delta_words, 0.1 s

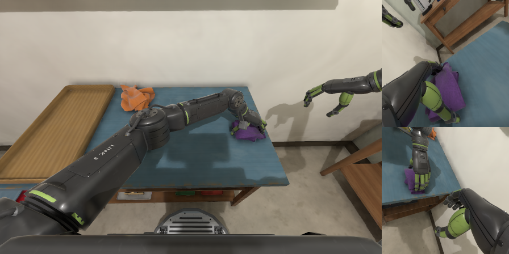R 470 367 378, 0 100 0, -70 0 71, 60, tips 15 9 124, 21 84 125, 4 84 125, -13 85 122, -28 86 109. L 252 518 377, 4 100 0, -100 4 -7, 96, tips 15 19 119, 21 -113 120, 4 -114 120, -13 -112 119, -28 -109 99. Base. Head 0 51. Camera 1290, 0 78 62, 100 0 0

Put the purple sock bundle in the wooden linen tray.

R right 0 open 1t500500500i500500500m500500500r500500500l500500500 L left 1 up 3 tipaway 0 close 1t500497502i500502501m500500500r500503501l500501501 B500500500 E500499
